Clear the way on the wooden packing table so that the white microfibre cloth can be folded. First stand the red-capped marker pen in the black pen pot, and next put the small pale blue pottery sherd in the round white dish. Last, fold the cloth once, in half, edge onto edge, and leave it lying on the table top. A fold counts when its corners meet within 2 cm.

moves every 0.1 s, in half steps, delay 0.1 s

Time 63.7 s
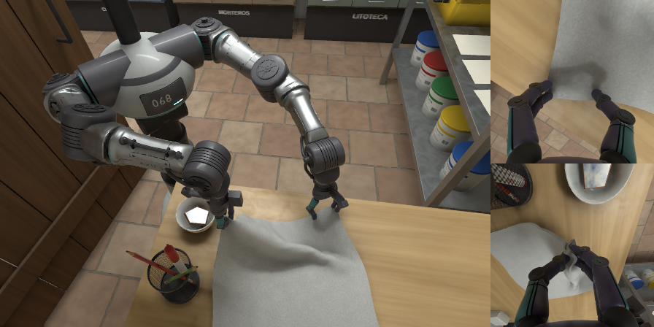C553 R481636318507600499518500598000t500494596i508502597m492503597e427592340 L535662333512597479407504462043t500528596i508473597m492473596e507612393

L500508500
hold
Lt500501500m500500501
hold
Lt500498500i500502500m500502501
Lt500495500i500505500m500505500
L498506500
L496506499i500505500
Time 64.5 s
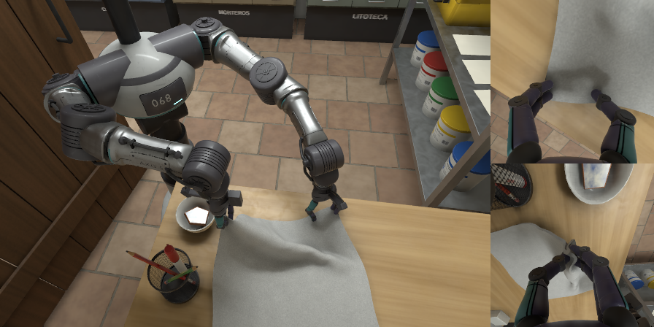C553 R481635318507600499518500598000t500494596i508502597m492503597e427592340 L535662333513597479408504462042t500527596i508474597m492473596e507612392

L496506499t500495500i500505500
L496506499i500505500m500505500
L496506499t500495500i500505500
L493506497i500505500m500505501
Lt500496501i500505500m500505501
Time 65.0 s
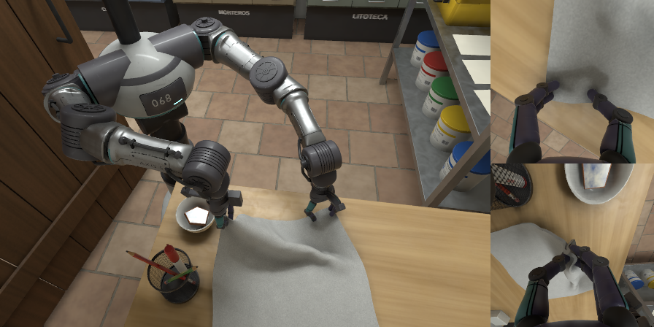C553 R481635318507600499518500598000t500494596i508502597m492503597e427592340 L534662333513597479408504462033t500522595i508481597m492474596e507612392

L494504499t500496501i500505500
L493506497t500496500i500505500
L495506497t500495500i500505500m500505500
L493506497t500495500i500505500
L493506497i500505500
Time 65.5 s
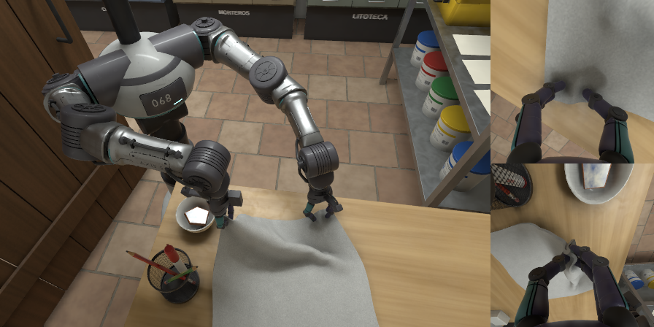C553 R481635318507600499518500598000t500494596i508502597m492503597e427592340 L533662332513597479408504462024t500517596i508488597m492475597e507611392

L494504499t500496500i500505500m500505500
L496504499t500496500i500505500
Lt500496500i500505500m500505500
Lt500496500i500505500m500505500
Lt500496500i500506499
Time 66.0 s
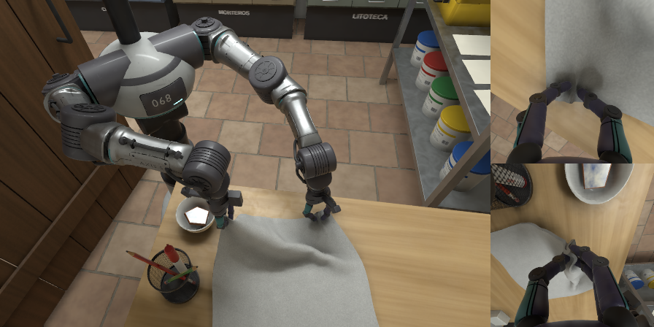C553 R481635318507600499518500598000t500494596i508502597m492503597e427592340 L532662332513597479408504462014t500511596i508494597m492477596e507611392

L498504500t500496500i500506499m500505500
Lt500495500i500507499
Lt500495500m500505500
Lt500499499
L498506500i500504498m500505500
hold
Lm500505500
Lt500499500
L498504500
Lm500505500
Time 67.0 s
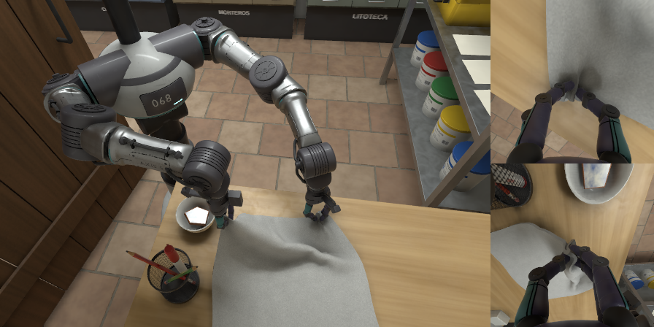C553 R481635318507600499518500598000t500494596i508502597m492503597e427592340 L532662332513597479408504462008t500510596i508497598m492484597e507611392

L498502500
L498500500m500505500
L498500500m500505500
L498498500m500505500
Lm500505500
Lm500505500
L500498500m500506500
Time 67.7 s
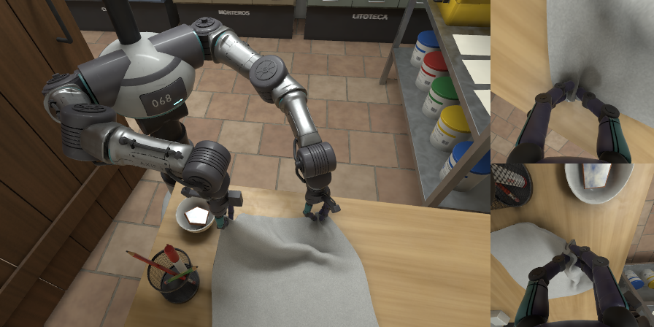C553 R481635318507600499518500598000t500494596i508502597m492503597e427592340 L531662332513597479408504462005t500510596i508497598m492489597e507611392

Lt500499500m500506500
Lm500506500
Lm500507500
Lm500507499
Lt500499499m500508499
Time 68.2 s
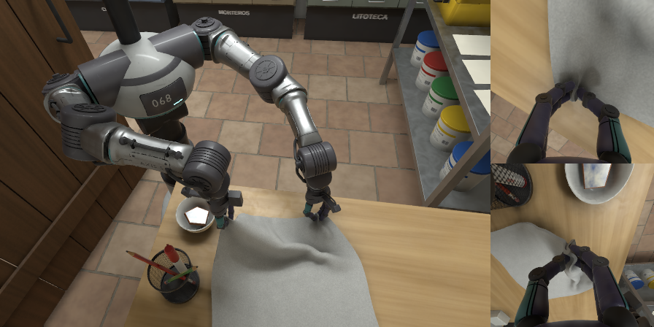C553 R481635318507600499518500598000t500494596i508502597m492503597e427592340 L531661332512597479408504462003t500510597i508498598m492494598e507611392

Lt500494498i500505498m500506497
L498496500t500486494i500511495m500510494
L498490500t500479489i500516491m500516490
L502480500500502500500t500475484i500520487m500519487
L502466501498502500500
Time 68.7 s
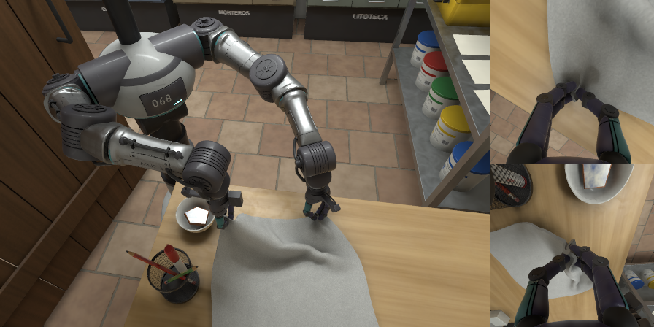C553 R481636318507600499518500598000t500494596i508502597m492503597e427592340 L531660332512597479407504462000t500509596i508499597m492498597e507609392

L504452501496504499500
L509440502493510497500
L513434501489514498500
L515432501487516499500
L515440501489514496500
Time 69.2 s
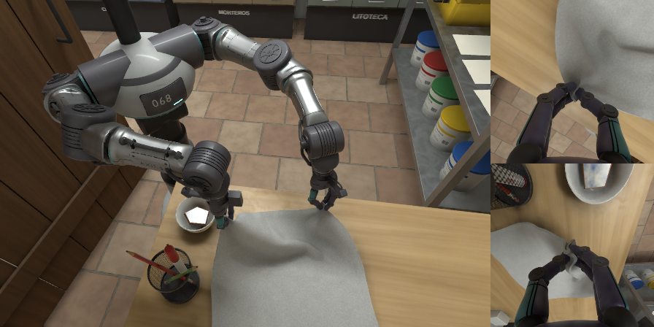C553 R481635318507600499518500598000t500494596i508502597m492503597e427592340 L533647332512596473405503469000t500508596i508500597m492499597e510603396

L511456502491512498500
L506474501494508499500
hold
hold
hold
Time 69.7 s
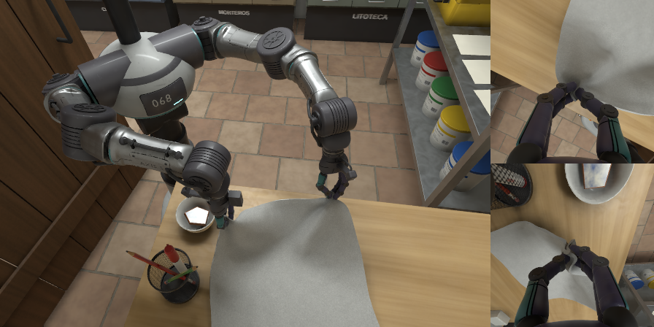C553 R481635318507600499518500598000t500494596i508502597m492503597e427592340 L536637332510593465403502477000t500508596i508500597m492499596e512598399

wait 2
R501490512500500498500 L505486505498504499500
R504476526499500496500 L512472507491510498500
R508460543499500494500 L518454514485516497500
R509446557498500492500 L525440519481522496500
R510438568498500490500 L530428522478526495500
